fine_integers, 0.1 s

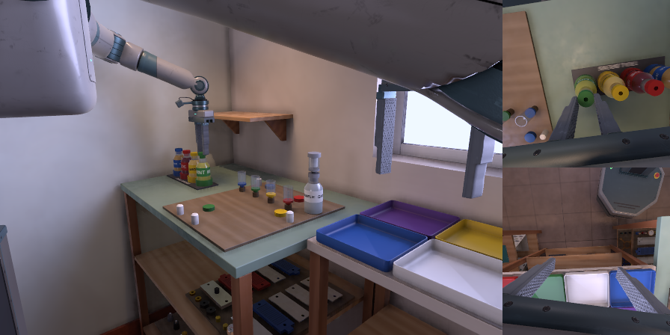R 541 -324 252, 0 0 -100, 0 100 0, 128. L 498 622 147, 0 0 -100, -21 98 0, 33. Base. Camera 133 -619 374, 41 88 -23, 90 -43 -3
54082,-32394,25205,3,-31397,0,12800,49800,62196,14706,-3351,31219,45,3277,0,0,0

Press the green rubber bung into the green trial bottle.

54084,-32404,25202,2,-31407,-13,12800,49823,62221,14365,-3355,31219,37,2752,0,-4,-3
